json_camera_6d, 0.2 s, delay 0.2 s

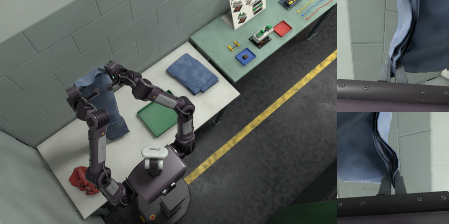R -319 -206 1348, -78 -29 55, -28 -63 -72, 7. L -449 -111 1314, -50 -52 70, 29 66 69, 7. Base. Camera 2206, 1 -36 -93
{"right": {"position": [-0.319, -0.206, 1.348], "rotation": [-0.558, 0.718, -0.417, -0.276, -0.634, -0.722], "gripper": 0.007}, "left": {"position": [-0.449, -0.111, 1.314], "rotation": [0.819, -0.545, 0.180, 0.287, 0.661, 0.693], "gripper": 0.007}, "base": [0.000, 0.000, 0.000]}

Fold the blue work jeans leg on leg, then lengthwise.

{"right": {"position": [-0.318, -0.205, 1.351], "rotation": [-0.563, 0.702, -0.436, -0.325, -0.673, -0.664], "gripper": 0.005}, "left": {"position": [-0.450, -0.108, 1.318], "rotation": [0.817, -0.549, 0.176, 0.336, 0.702, 0.628], "gripper": 0.005}, "base": [0.000, 0.000, 0.000]}
